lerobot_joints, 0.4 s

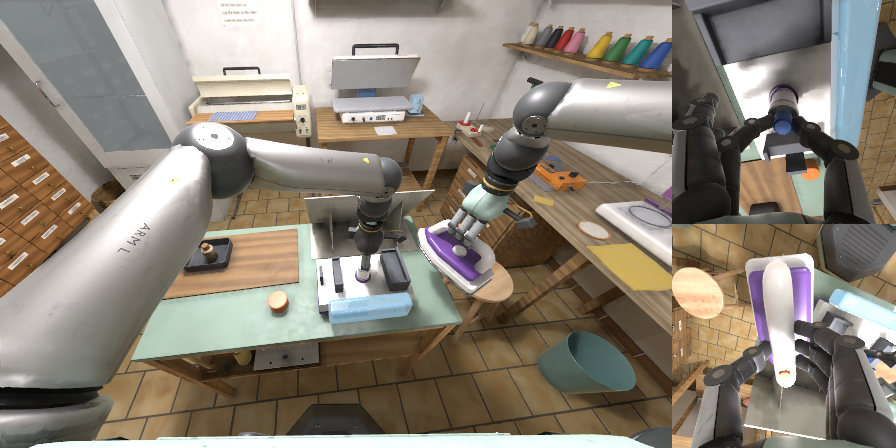R joints 131 50 -131 105 -76 22 18, 516 -340 278, 0 0 -100, -51 86 0, 22, tips 0 -21 145, 23 18 146, 0 18 146, -23 18 146. L joints 102 -8 -113 74 -69 18 164, 525 -92 152, 0 0 -100, -99 17 0, 16, tips 0 17 145, 23 -78 145, 0 -17 147, -23 -80 145. Torso joints 757. Base. Camera 138 -4 705, 70 0 -71, -1 -100 0
{"right_j1.pos": 130.9, "right_j2.pos": 49.9, "right_j3.pos": -130.6, "right_j4.pos": 104.7, "right_j5.pos": -76.4, "right_j6.pos": 22.2, "right_j7.pos": 17.7, "right_grip.pos": 17, "right_thumb_x.pos": 0.0, "right_thumb_y.pos": -21.3, "right_thumb_z.pos": 144.7, "right_index_x.pos": 23.0, "right_index_y.pos": 18.1, "right_index_z.pos": 146.3, "right_middle_x.pos": 0.0, "right_middle_y.pos": 18.2, "right_middle_z.pos": 146.3, "right_ring_x.pos": -23.0, "right_ring_y.pos": 18.2, "right_ring_z.pos": 146.3, "left_j1.pos": 101.6, "left_j2.pos": -7.8, "left_j3.pos": -113.2, "left_j4.pos": 74.5, "left_j5.pos": -68.9, "left_j6.pos": 17.5, "left_j7.pos": 163.7, "left_grip.pos": 13, "left_thumb_x.pos": 0.0, "left_thumb_y.pos": 16.6, "left_thumb_z.pos": 145.0, "left_index_x.pos": 23.0, "left_index_y.pos": -77.9, "left_index_z.pos": 145.3, "left_middle_x.pos": 0.0, "left_middle_y.pos": -16.9, "left_middle_z.pos": 146.9, "left_ring_x.pos": -23.0, "left_ring_y.pos": -79.8, "left_ring_z.pos": 144.6, "t1.pos": 757.0, "forward.pos": 0.0, "left.pos": 0.0, "turn_left.pos": 0.0}

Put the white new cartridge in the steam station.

{"right_j1.pos": 131.2, "right_j2.pos": 49.9, "right_j3.pos": -130.5, "right_j4.pos": 104.8, "right_j5.pos": -76.7, "right_j6.pos": 22.4, "right_j7.pos": 17.7, "right_grip.pos": 5, "right_thumb_x.pos": 0.0, "right_thumb_y.pos": 9.3, "right_thumb_z.pos": 129.8, "right_index_x.pos": 23.0, "right_index_y.pos": 0.2, "right_index_z.pos": 139.3, "right_middle_x.pos": 0.0, "right_middle_y.pos": 1.7, "right_middle_z.pos": 140.0, "right_ring_x.pos": -23.0, "right_ring_y.pos": 1.7, "right_ring_z.pos": 139.9, "left_j1.pos": 101.2, "left_j2.pos": -7.8, "left_j3.pos": -113.4, "left_j4.pos": 74.5, "left_j5.pos": -68.7, "left_j6.pos": 17.0, "left_j7.pos": 163.7, "left_grip.pos": 1, "left_thumb_x.pos": 0.0, "left_thumb_y.pos": 2.9, "left_thumb_z.pos": 139.9, "left_index_x.pos": 23.0, "left_index_y.pos": -77.3, "left_index_z.pos": 144.6, "left_middle_x.pos": 0.0, "left_middle_y.pos": 5.2, "left_middle_z.pos": 137.9, "left_ring_x.pos": -23.0, "left_ring_y.pos": -79.5, "left_ring_z.pos": 144.7, "t1.pos": 757.4, "forward.pos": 0.0, "left.pos": 0.1, "turn_left.pos": 0.0}
